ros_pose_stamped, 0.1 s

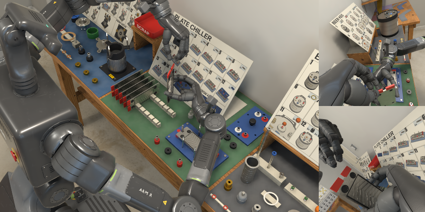R 467 -80 227, -48 88 -2, 88 48 4, 55, tips 13 11 124, 24 81 125, 6 81 125, -10 43 56, -22 42 51. L 478 -67 343, -26 -16 -95, -52 86 0, 5, tips 15 -37 125, 24 -56 125, 6 -56 125, -10 -43 56, -22 -41 51. Base. Camera -105 -747 1103, 41 53 -75, 79 -61 0
right_pose: {position: {x: 0.4666, y: -0.0800, z: 0.2268}, orientation: {x: -0.354, y: -0.622, z: -0.368, w: 0.594}}
right_gripper: {position: 0.0546}
right_thumb: {thumb_x: 0.0133, thumb_y: 0.0115, thumb_z: 0.1243}
right_index: {index_x: 0.0238, index_y: 0.0807, index_z: 0.1251}
right_middle: {middle_x: 0.0063, middle_y: 0.0815, middle_z: 0.1251}
right_ring: {ring_x: -0.0098, ring_y: 0.0426, ring_z: 0.0558}
right_little: {little_x: -0.0221, little_y: 0.0421, little_z: 0.0510}
left_pose: {position: {x: 0.4776, y: -0.0674, z: 0.3427}, orientation: {x: 0.265, y: -0.952, z: 0.044, w: 0.150}}
left_gripper: {position: 0.0047}
left_thumb: {thumb_x: 0.0149, thumb_y: -0.0365, thumb_z: 0.1245}
left_index: {index_x: 0.0238, index_y: -0.0565, index_z: 0.1254}
left_middle: {middle_x: 0.0064, middle_y: -0.0560, middle_z: 0.1252}
left_ring: {ring_x: -0.0100, ring_y: -0.0431, ring_z: 0.0557}
left_little: {little_x: -0.0218, little_y: -0.0414, little_z: 0.0508}
base: {forward: 0.0000, left: 0.0000, turn_left: 0.000}

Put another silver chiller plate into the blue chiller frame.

right_pose: {position: {x: 0.4669, y: -0.0924, z: 0.2176}, orientation: {x: -0.395, y: -0.649, z: -0.345, w: 0.551}}
right_gripper: {position: 0.0397}
right_thumb: {thumb_x: 0.0164, thumb_y: 0.0225, thumb_z: 0.1233}
right_index: {index_x: 0.0235, index_y: 0.0753, index_z: 0.1247}
right_middle: {middle_x: 0.0062, middle_y: 0.0764, middle_z: 0.1243}
right_ring: {ring_x: -0.0099, ring_y: 0.0425, ring_z: 0.0559}
right_little: {little_x: -0.0215, little_y: 0.0413, little_z: 0.0516}
left_pose: {position: {x: 0.4796, y: -0.0560, z: 0.3500}, orientation: {x: 0.251, y: -0.956, z: 0.039, w: 0.144}}
left_gripper: {position: 0.0143}
left_thumb: {thumb_x: 0.0151, thumb_y: -0.0319, thumb_z: 0.1244}
left_index: {index_x: 0.0237, index_y: -0.0607, index_z: 0.1253}
left_middle: {middle_x: 0.0066, middle_y: -0.0617, middle_z: 0.1252}
left_ring: {ring_x: -0.0100, ring_y: -0.0415, ring_z: 0.0608}
left_little: {little_x: -0.0217, little_y: -0.0394, little_z: 0.0558}
base: {forward: 0.0000, left: -0.0001, turn_left: 0.000}
